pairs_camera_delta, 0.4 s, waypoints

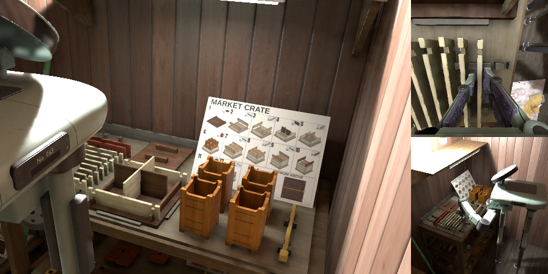R -445 125 1130, -6 91 41, -34 37 -86, 18. Base. Camera 663, 6 -91 -41

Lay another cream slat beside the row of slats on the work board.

position x=+9 y=-31 z=-13 grip=+4 | base forward=+0 left=+0 turn_left=+0.0
